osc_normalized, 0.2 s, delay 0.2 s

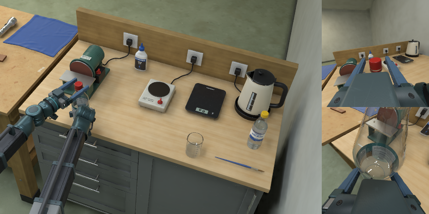R 851 64 105, 61 43 -67, 58 -82 0, 75. L 857 58 268, 95 -32 2, -32 -95 0, 60. Camera -232 -585 1397, 69 18 -71, 33 -94 8

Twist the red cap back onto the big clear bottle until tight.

[0.000, 0.000, 0.000, 0.000, 0.000, 0.000, -0.62, -0.012, -0.003, -0.001, 0.000, 0.000, 0.000, 0.24]
